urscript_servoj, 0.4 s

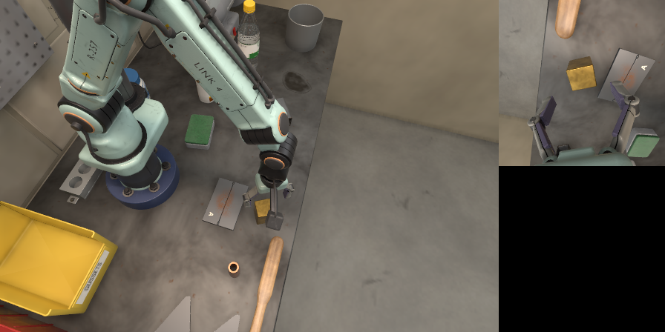R joints 0 28 0 123 0 29 58, 318 -3 108, -1 0 -100, -86 -52 0, 74. Camera 332 -220 654, -12 45 -88, 96 29 2
servoj([0.0073, 0.4913, -0.0044, 2.1514, -0.0024, 0.5041, 1.0185])
rq_move(50)

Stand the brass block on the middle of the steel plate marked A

servoj([0.0129, 0.5161, -0.0037, 2.1525, -0.0022, 0.4769, 1.0530])
